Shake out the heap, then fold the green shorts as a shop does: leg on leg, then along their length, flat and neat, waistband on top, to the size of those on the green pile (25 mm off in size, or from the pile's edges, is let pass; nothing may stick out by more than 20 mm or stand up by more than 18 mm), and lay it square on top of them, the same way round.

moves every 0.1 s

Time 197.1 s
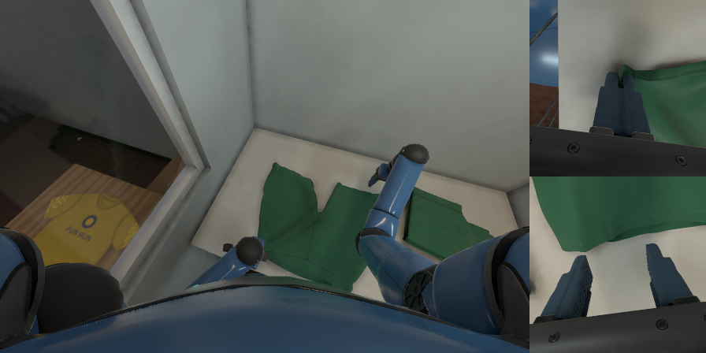C557 R615679353503600509406500533056e573642282 L490699288506599516533483593003e424650229 E500557

R453495516502499499500
R452496516502499500500
R453497516502498500500
R453497516502498500500
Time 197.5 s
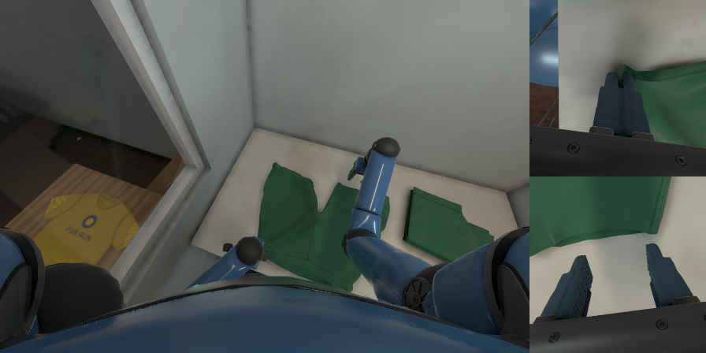C557 R594677360504599511405500531056e565644282 L490699288506599516533483593003e424650229 E500557

R453497516503499500500
R453498516503499500500
R453499516502499500500
R454499516502499499500
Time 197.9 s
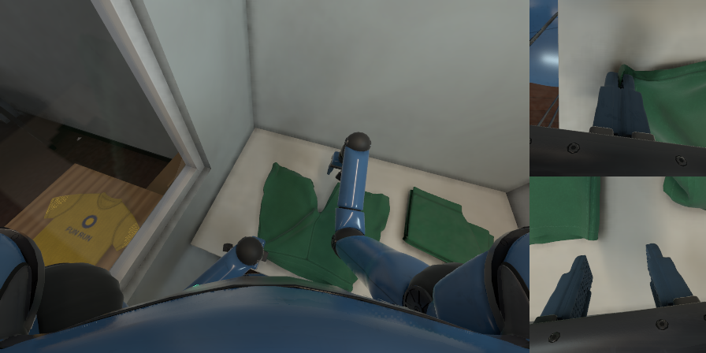C557 R573677367504599515404500529056e557644284 L490699288506599516533483593003e424650229 E500557

R454500516502499500500
R453501516501499500505
R453502515501499500500
R453503515501499500500
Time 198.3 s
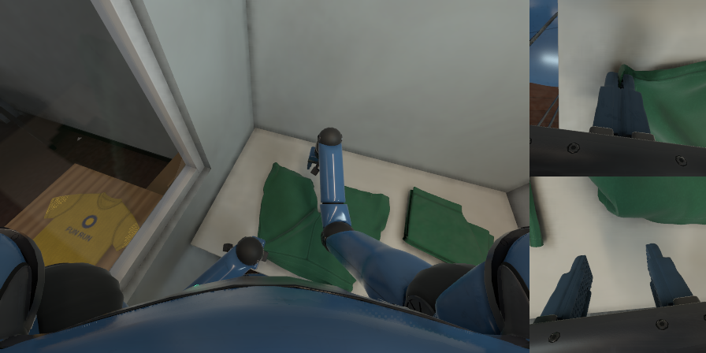C557 R552677374505598517404500528056e550642288 L490699288506599516533483593003e424650229 E500557

R453504515501499500500
R453505515
R454506515501499501500
R454507515
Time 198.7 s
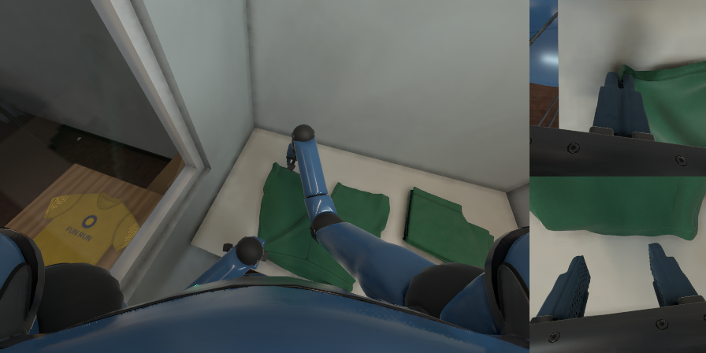C557 R533679380505598518404500527061e542638294 L490699288506598516533483593003e424650229 E500557

R453508515501499500500
R455508514502498500500
R463506511
R474504508
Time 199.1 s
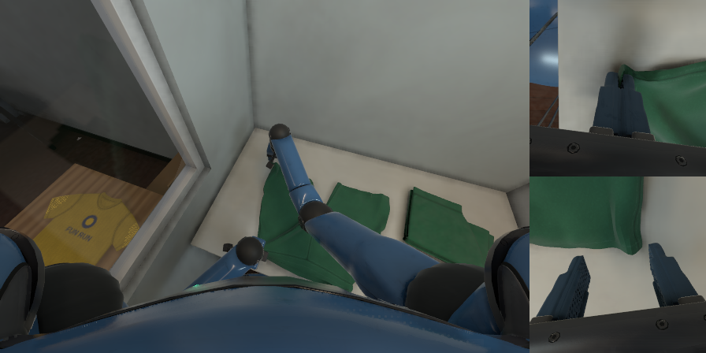C557 R511683387505598519403500525061e533632300 L490699288506599516533483593003e424650229 E500557

R487502504
R497501501
hold
hold
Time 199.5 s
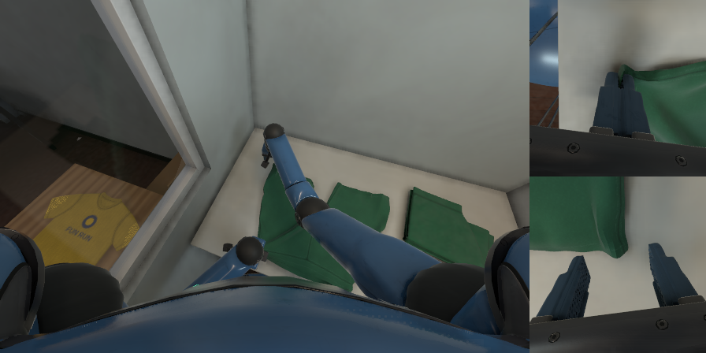C557 R508684388505598520403500525061e531630301 L490699288506599516533483593003e424650229 E500557

hold
R499504503501501499497
R499510507501501499493
R499516509502501499500
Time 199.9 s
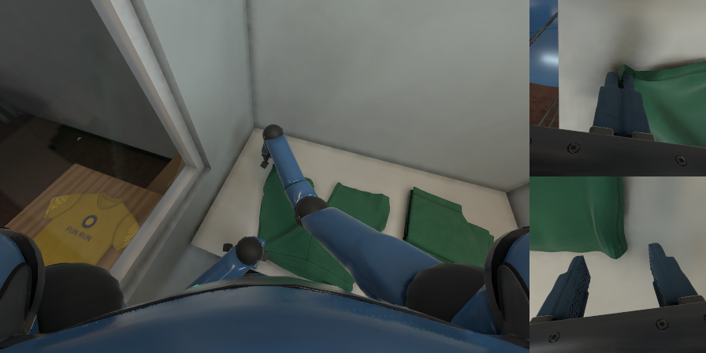C557 R508686390506598521403500526059e531629302 L490699288506598516533483593003e424650229 E500557

R499520509502502499494
R498522506502502500500
R499522502
R500518500
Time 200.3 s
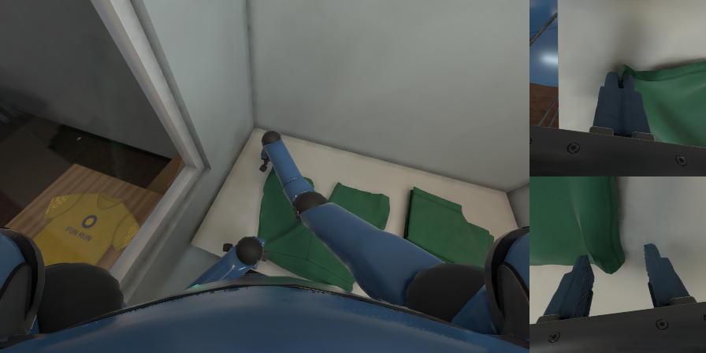C557 R507696392507597523404500528053e530627304 L490699288506599516533483593003e424650229 E500557

R500512500
R500507500
hold
hold
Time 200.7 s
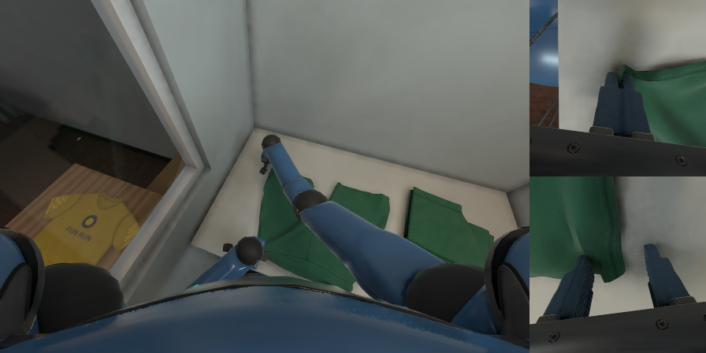C557 R507700392507597523404500528053e529626305 L490699288506599516533483593003e424650229 E500557

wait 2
R500500500
R500501500
R500502500
R500502500
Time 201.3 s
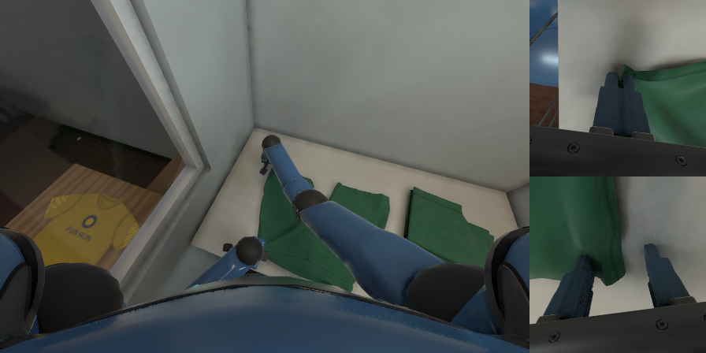C557 R507700392507597523404500528053e529626305 L490699288506599516533483593003e424650229 E500557

R500502501
hold
R501501500500500500489
hold
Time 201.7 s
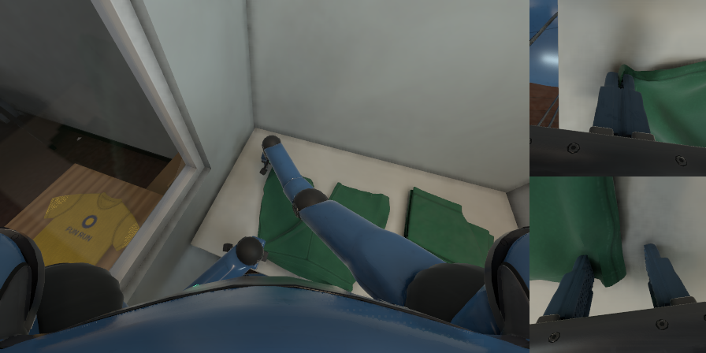C557 R508701393507597523404500528053e529626306 L490699288506599516533483593003e424650229 E500557

hold
hold
hold
R499501500
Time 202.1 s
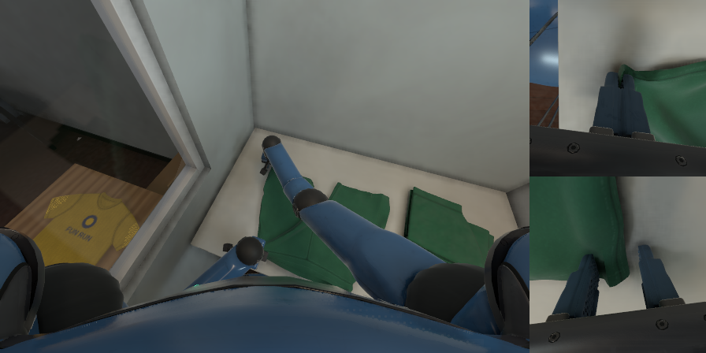C557 R508701393507597523404500528042e529626306 L490699288506599516533483593003e424650229 E500557

R500501500500500500489
R500500500
hold
R500501501
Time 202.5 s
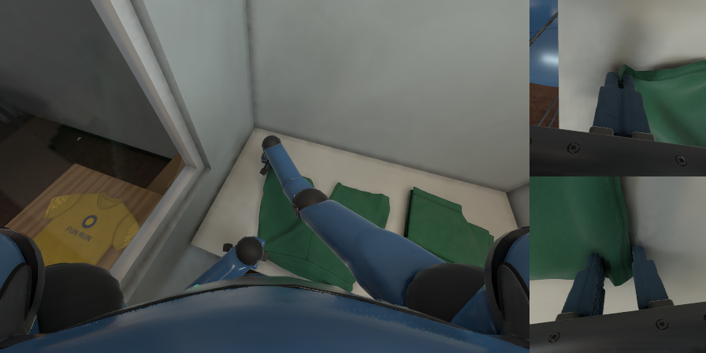C557 R508701393507597523404500528031e529626306 L490699288506598516533483593003e424650229 E500557

R500502501500500500490
R500502500
hold
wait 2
R500503500
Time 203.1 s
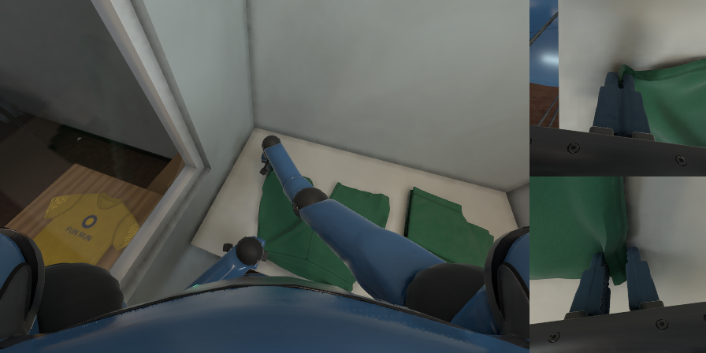C557 R508701393507597523404500528021e529625307 L490699288506598516533483593003e424650229 E500557

R500503500500500500490
hold
hold
hold
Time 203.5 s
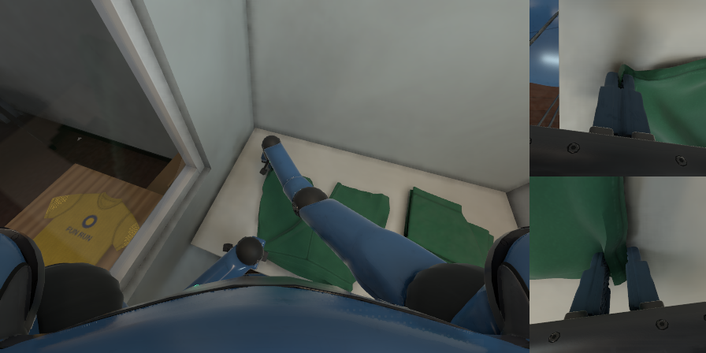C557 R508701393507597523404501528016e529625307 L490699288506598516533483593003e424650229 E500557

hold
R499502499500500500497
hold
R500503500500500500503
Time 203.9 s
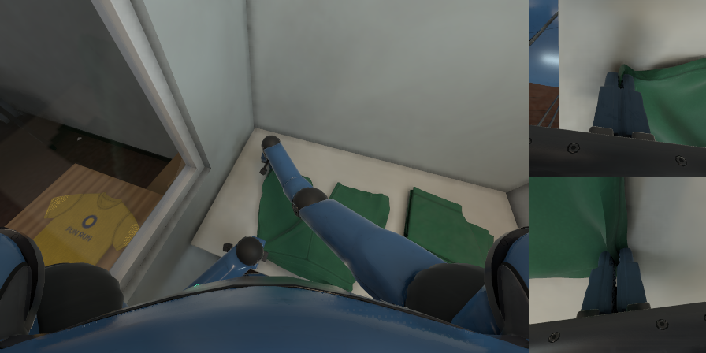C557 R508701393508597523404501528008e529625307 L490699288506598516533483593003e424650229 E500557

R500503500500500501495
R500502499
R500502499500500500500
R500503500500500500495
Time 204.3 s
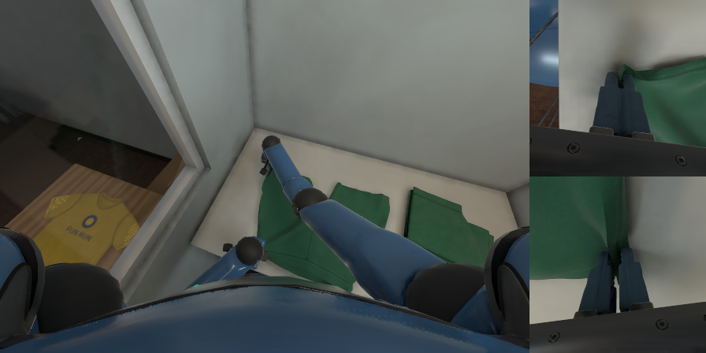C557 R508701393507597523404500528006e529625306 L490699288506598516533483593003e424650229 E500557

R500503500500500500495
hold
hold
hold
hold
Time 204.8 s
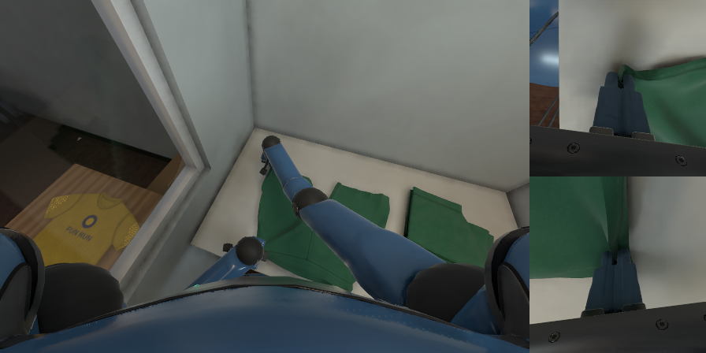C557 R508701393507597524404500528003e529625307 L490699288506598516533483593003e424650229 E500557

hold
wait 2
R501496498 L501495500499501500500
R503488498501499501500 L502490500
R506478498503499501500 L503485499499502499500
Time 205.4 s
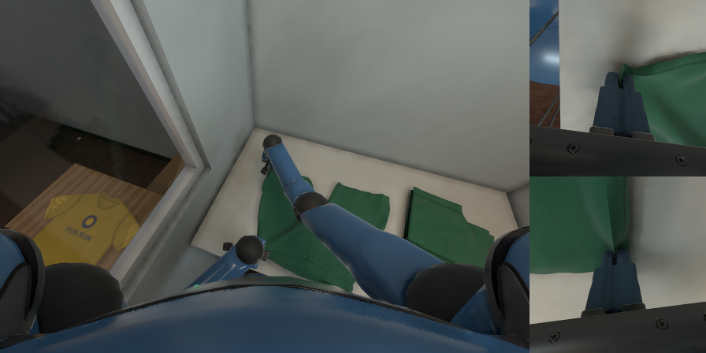C557 R509698392506597525404499527003e530628304 L491696288507599515534483592003e425650229 E500557

R508471496503499501500 L505481498499503499500
R510469495503498501500 L506480497499504499500
R511470496504498501500 L507481497499504499500
R511471496504498502500 L507481497499504499500
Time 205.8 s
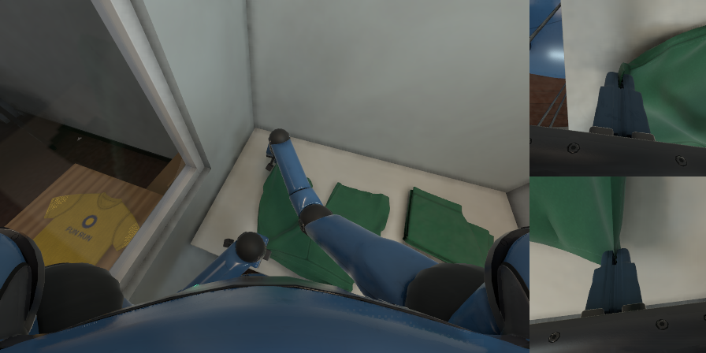C557 R513684391503595530403495525003e534634298 L493688287509599514539484591003e426651231 E500557

R512472495505498502500 L508481497499505499500
R513472495507499501500 L509482497500507498500
R515472495508499502500 L510482496500508497500
R516472495508498502500 L512482495500508497500
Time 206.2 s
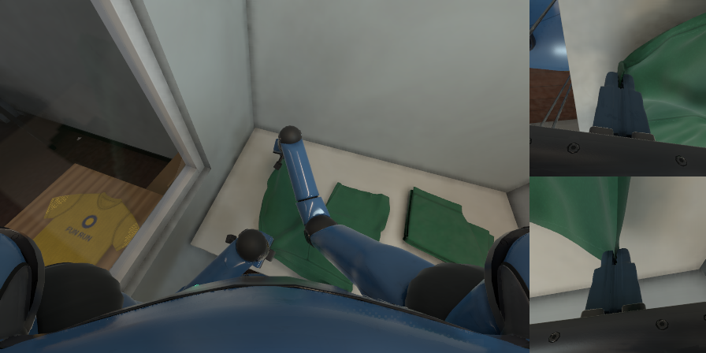C557 R519671388499591541403490522003e538639291 L498679285514598512548482586003e429651234 E500557

R517473494508498502500 L512483495500508498500
R518475493508499502500 L512485496501508497500
R520477494508499502500 L512487496501508497500
R520478493509499502500 L512487495500508498500
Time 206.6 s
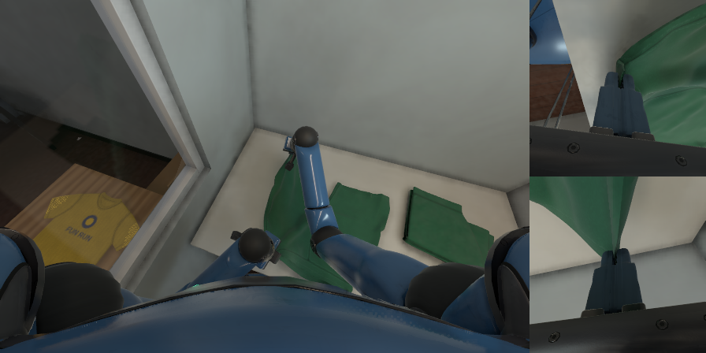C557 R527660385495585552403484518003e543643284 L503673283519597512557479579003e432652237 E500557

R521479492509499502500 L511488495500508498500
R523480492509500503500 L511489496500508498500
R524481492508500503500 L511491496501507498500
R520486493507500502500 L509493496501506498500
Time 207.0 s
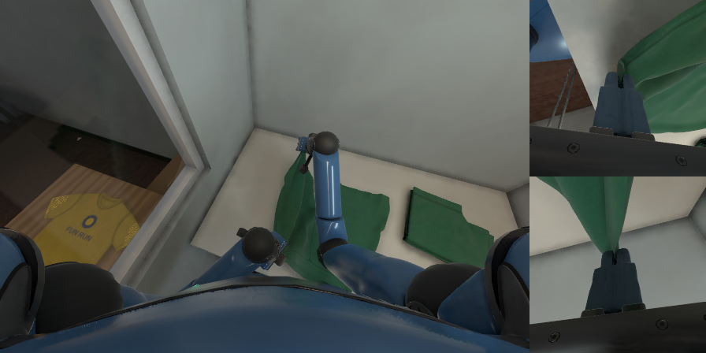C557 R538652382492578562404478515003e548647277 L508669282523597510565477572003e435653239 E500557

R514491495505500501500 L506495497500505498500
R507495498 L503497499
hold
hold
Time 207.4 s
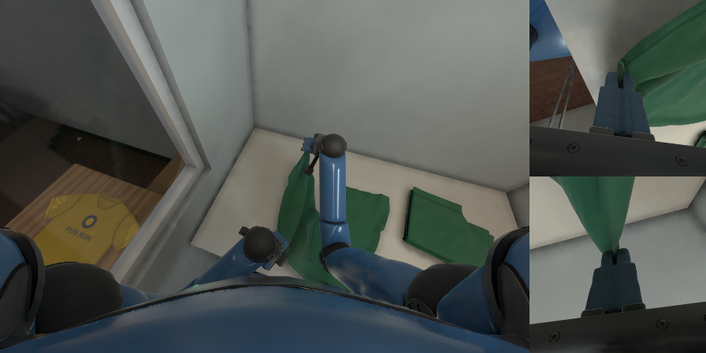C557 R540650381491576565404477514003e549648275 L509668281525596509567476570003e437653240 E500557

hold
L500500499
R500499499501500500500
hold
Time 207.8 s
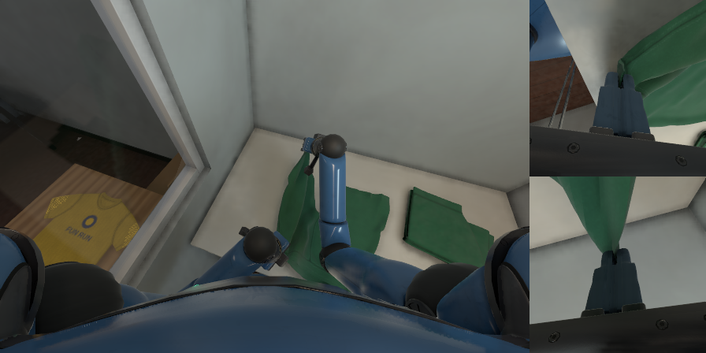C557 R540650381491575565404477514003e549648275 L509668281525596509567476570003e436653240 E500557

R500500500
hold
hold
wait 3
R500500500e500496498 L500500500e497495498
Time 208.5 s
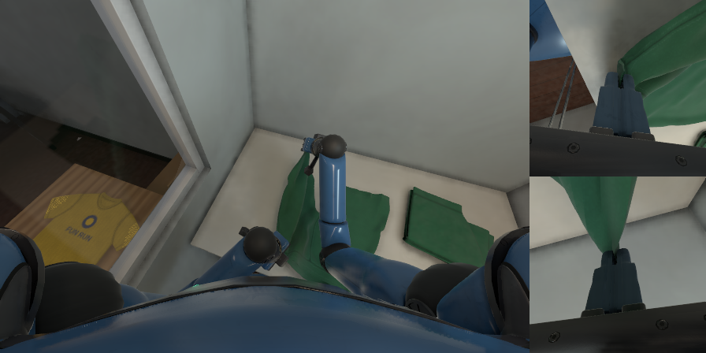C557 R540650381491575565404477514003e549648275 L509668281525596509567476570003e436653240 E500557

Re500492496 L500501500e494490497
Re500489494 Le492486495
Re500487493 Le492484495
Re500485492 Le491481495
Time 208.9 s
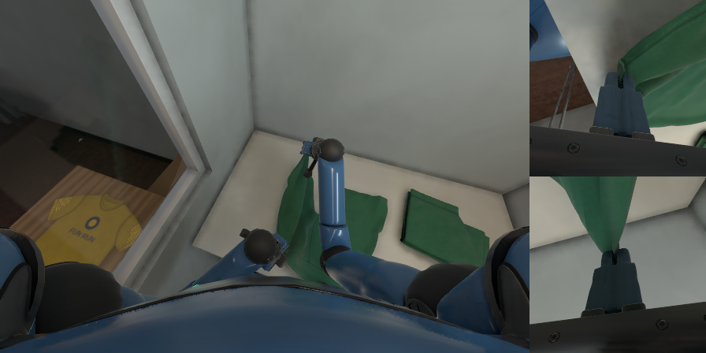C557 R540655381491575565404477514003e549649272 L509673281525596509567476570003e434652238 E500557

Re500484492 Le491480495
Re500484493 Le492481495
Re500485493 L499499499e493482496
Re500487495 Le495484497
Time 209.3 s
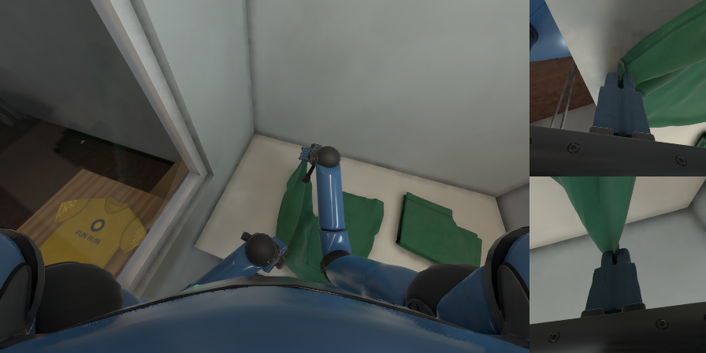C557 R540664381491575565404477514003e549650269 L509681281525596509567476570003e430652236 E500557

R500499500e500490496 Le496488498
Re500493498 L500499500
hold
hold
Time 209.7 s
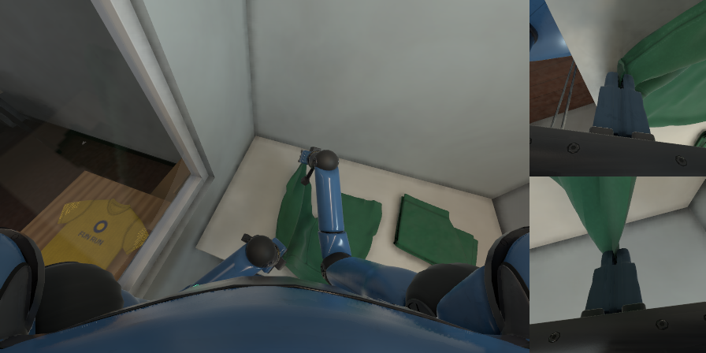C557 R540667381491575565404477514003e550650268 L509685281525596509567476570003e429652236 E500557

hold
hold
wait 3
R499499500
R497499500 L498499500 B500499499
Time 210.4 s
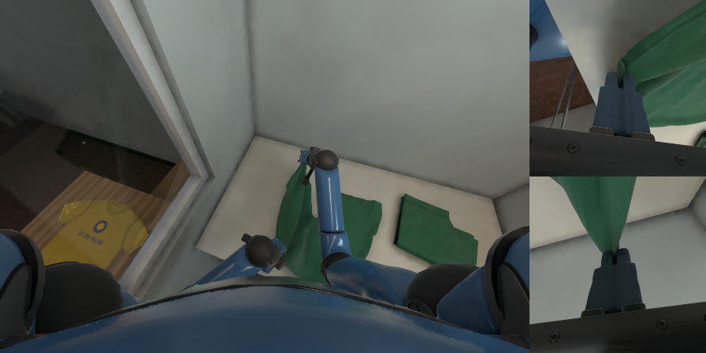C557 R540667381491575565404477514003e549650268 L509685281525596509567476570003e429652236 E500557

R494499501500499500500 L496499501500500500500 B499498497
R491499503 L494500501500499500500 B499496496
R489500503500499500500 L493500501 B498495495
R487500504500499500500 L492499502500499500500 B498494493
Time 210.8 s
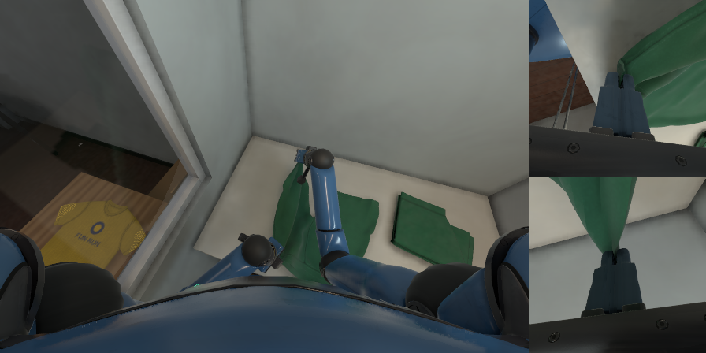C557 R536667382491576565403477512003e548650269 L506685282525596510566476571003e428651234 E500557

R484499504500498500500 L490499502500498500500 B497493491
R481498505500498500500 L487500503500498500500 B497492490
R479500505500498500500 L486500503500498500500 B497491489
R477499506501497500500 L485499503500498500500 B497489488
